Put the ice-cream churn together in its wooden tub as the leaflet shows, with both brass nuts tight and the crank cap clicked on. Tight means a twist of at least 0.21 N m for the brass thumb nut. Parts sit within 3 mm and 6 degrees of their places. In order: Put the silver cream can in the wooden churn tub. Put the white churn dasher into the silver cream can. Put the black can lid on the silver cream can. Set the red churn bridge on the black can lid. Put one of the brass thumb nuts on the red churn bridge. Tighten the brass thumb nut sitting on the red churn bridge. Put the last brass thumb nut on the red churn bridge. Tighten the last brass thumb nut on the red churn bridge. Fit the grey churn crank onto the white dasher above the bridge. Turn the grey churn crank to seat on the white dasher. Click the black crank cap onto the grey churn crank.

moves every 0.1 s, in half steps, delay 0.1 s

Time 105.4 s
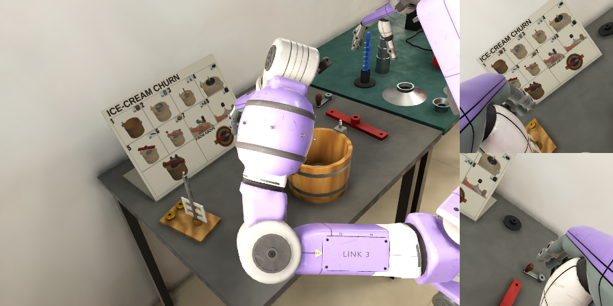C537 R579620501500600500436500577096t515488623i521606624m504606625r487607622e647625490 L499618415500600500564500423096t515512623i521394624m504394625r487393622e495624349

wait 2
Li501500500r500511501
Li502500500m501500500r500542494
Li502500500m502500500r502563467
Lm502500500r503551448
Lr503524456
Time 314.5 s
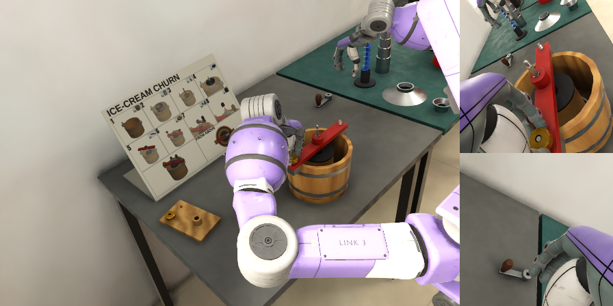C537 R571649533500600500458500591047t515516624i524577625m507578625r490540566e650625490 L514654439500600500453500412019t515469624i524434625m505436624r490459562e494627349

Lt503468486i497518494m500514494
Lt503472489i497516495m500511496r500499497
hold
Li498516495r500499497
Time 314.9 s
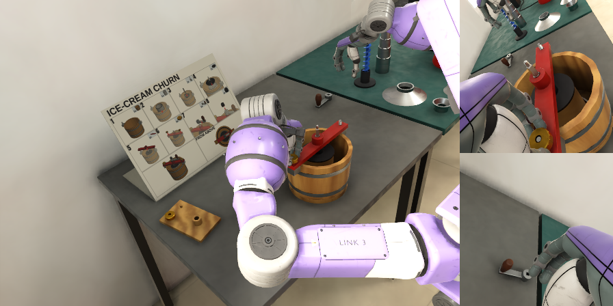C537 R571649533500600500458500591047t515516624i524577625m507578625r490540566e650625490 L514654439500600500453500412019t515469624i523434625m506436624r490458559e494627349

hold
L500500500500502500500
L500500500500504500500m499511495r500499499
L501500501500506500500
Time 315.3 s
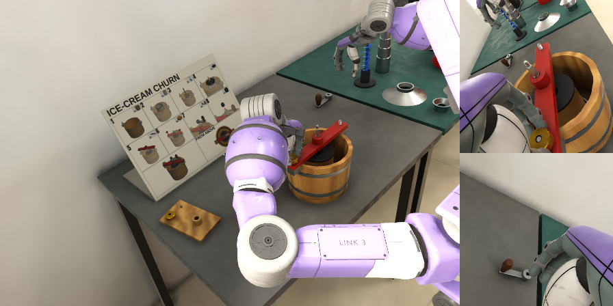C537 R571649533500600500458500591047t515516624i524577625m507578625r490540566e650625490 L514654439500600500452500412019t516469624i524434625m506436624r490458557e494627349

L501500501500508500500
L501500501500510500500t502470487i497517494m500512495
L501500501500510500500t503466484i497519493m500514494
L501500501499508499500t503462481i497521492m500515493
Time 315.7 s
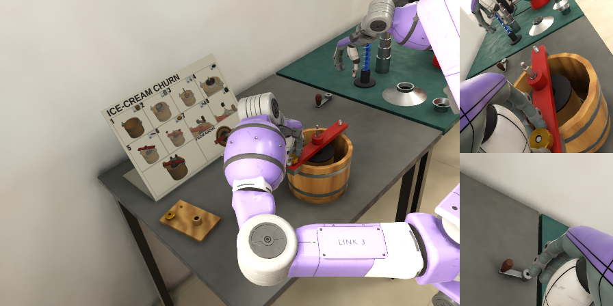C537 R571649533500600500458500591047t515516624i524577625m507578625r490540566e650625490 L514654439500600500446500416018t516469624i523434625m505437624r490457556e494628350

L500500500499506499500t503460480i497522492m500516493e500496503
Le501490499
hold
hold
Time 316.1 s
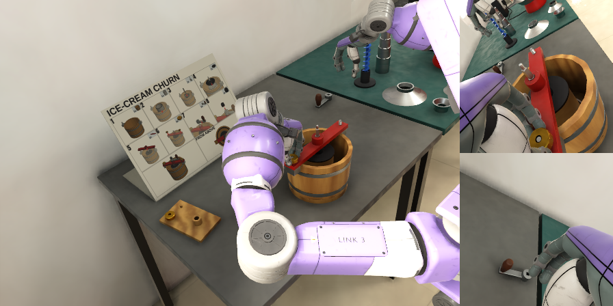C537 R571649533500600500458500591047t515516624i524577625m507578625r490540566e650625490 L514654439500600500444500417018t517469624i522434625m506437624r490457556e494626350

Lt502462481m500515493
hold
L501500501501502501500t501463482i499521492m500514493
L501500501501504501500
L501502501500508500500
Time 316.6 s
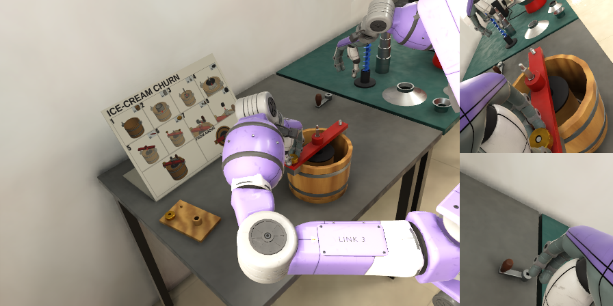C537 R571649533500600500458500591047t515516624i524577625m507578625r490540566e650625490 L514654439500600500444500417018t517469624i523434625m506437624r490457556e494627350

L501500501500510500500t500464483
L503500500499510501500
L504500498499510499500
L504500498499510499500t505466484i497520493m500512495
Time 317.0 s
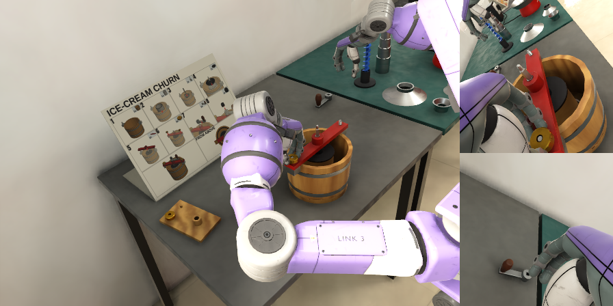C537 R571649533500600500458500591047t515516624i524577625m507578625r490540566e650625490 L514654439500600500439500421017t512468623i524435625m506439624r490457556e494627352

L504500498500508500500
hold
Lt505467485i496519493m499511495
hold
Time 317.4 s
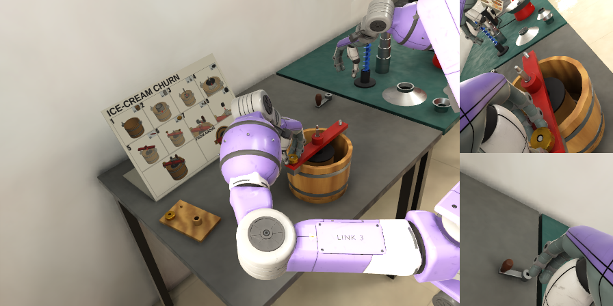C537 R571649533500600500458500591047t515516624i524577625m507578625r490540566e650625490 L514654439500600501436500423017t513469624i523434625m505439624r490457556e494627352

Lt505468486m499510495
hold
L504500498499504499500
L504500498500506500500t505467485i498520493m500511495
L504500498499508501500
L504500498499510501500
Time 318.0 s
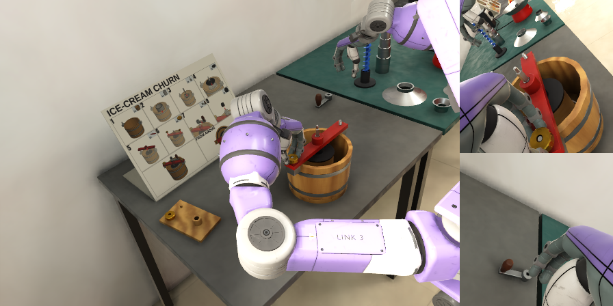C537 R571649533500600500458500591047t515516624i524577625m507578625r490540566e650625490 L514654440500600500433500425017t514469624i524434625m505439624r490457556e494627353

L503500497499510499500
L503500497499510499500
L503500497500510500500
L504500498500508500500t504467485i497521492m501509496
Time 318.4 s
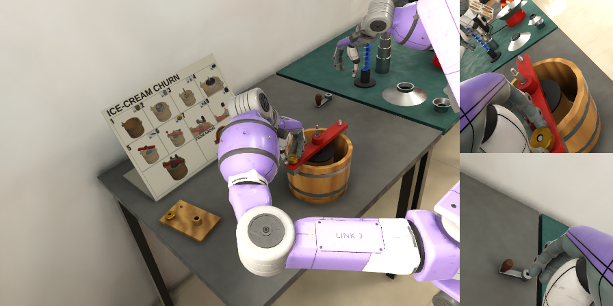C537 R571649533500600500458500591047t515516624i524577625m507578625r490540566e650625490 L514654440500600500430500429017t515469624i524434625m505440624r490457556e494628355

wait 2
Lt501483494i498511497m500504498
Lt499500500i499500500m499500500
Lt499501500i500499500m499499500
Lt500501500i500498500m500499500
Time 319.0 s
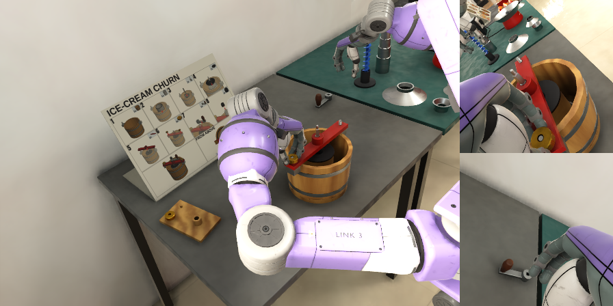C537 R571649533500600500458500591047t515516624i524577625m507578625r490540566e650625490 L514654440500600500429500430020t515471624i524433625m505438624r490457556e494628355

Lt500501500i500498500m500498500
Lt500502500i500497500m500497500
Lt500509500i500491500m500490500r500501504
Lt500512500i500487500m501485501r500501505
